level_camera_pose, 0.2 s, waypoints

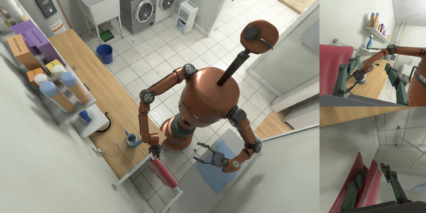R 124 1432 93, 11 73 -68, 67 45 59, 58. L 391 1076 153, -93 -4 36, 36 0 93, 90. Camera 2450, 10 91 41, 99 -11 0
R531858273511573432567545559058 L598769288407496536536500593090

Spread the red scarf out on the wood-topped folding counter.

R531858273511573432568545559018
